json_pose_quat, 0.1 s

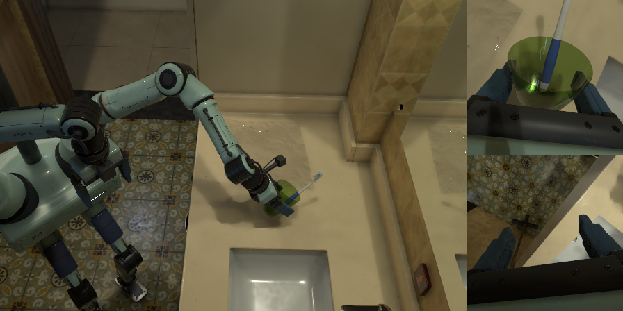R 294 45 1134, 0 0 -100, 0 100 0, 94. L 478 472 854, 33 50 -80, 89 -44 10, 83. Camera 918 -158 1961, -46 45 -77, 69 73 1
{"right": {"position": [0.294, 0.045, 1.134], "rotation": [0.000, 0.000, -1.000, 0.000], "gripper": 0.094}, "left": {"position": [0.478, 0.472, 0.854], "rotation": [0.128, -0.797, -0.513, -0.291], "gripper": 0.083}}

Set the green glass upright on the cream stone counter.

{"left": {"position": [0.492, 0.490, 0.857], "rotation": [0.168, -0.781, -0.478, -0.366], "gripper": 0.073}}
